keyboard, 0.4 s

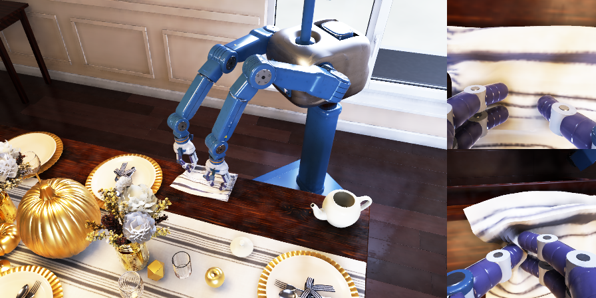R -179 1196 1170, 11 99 -12, 95 -14 -29, 0, tips 0 -7 146, 12 5 148, -12 6 148. L -52 1203 1074, -2 100 1, -95 -2 31, 25, tips 0 23 146, 12 -20 146, -12 -19 146. Camera 1220, -1 68 73, 100 2 0

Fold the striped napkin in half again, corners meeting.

R> d17 s3 k5 l3 L> d15 r10 s5 z5 index 0 -2 0 middle 0 -2 0
